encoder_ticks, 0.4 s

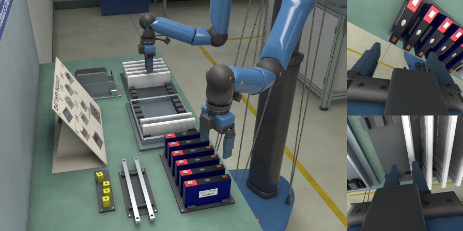R joints 34 -5 114 0 -109 -13, 345 -391 104, 1 1 -100, -35 -94 -1, 28. L joints 16 29 85 0 -115 -16, 574 359 198, 0 0 -100, 0 -100 0, 94. Torso joints 832. Base. Camera 1218 1067 895, -48 -70 -53, -82 57 0
2432,1992,3348,2053,806,1898,28,2233,2381,3017,2048,745,1863,94,832,0,0,2048

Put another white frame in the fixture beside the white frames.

2459,1995,3331,2048,819,1868,28,2233,2381,3018,2048,745,1863,94,832,0,0,2048
